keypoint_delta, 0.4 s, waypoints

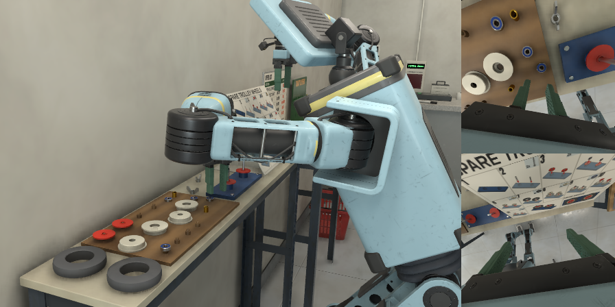R 182 136 1534, 0 100 0, 38 0 93, 110. L -28 375 1126, 0 100 0, 79 0 61, 32. Base. Camera 421, 1 24 97, 100 -2 0

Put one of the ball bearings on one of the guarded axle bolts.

L482500522501500500501500500 B500500500
